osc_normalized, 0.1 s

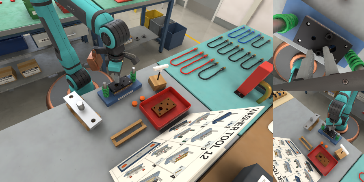R 451 136 77, 0 0 -100, 79 -61 0, 20. Camera 892 -63 575, -51 37 -77, 52 85 6

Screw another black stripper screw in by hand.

[0.000, -0.002, 0.000, 0.000, 0.001, 0.179, 0.63]
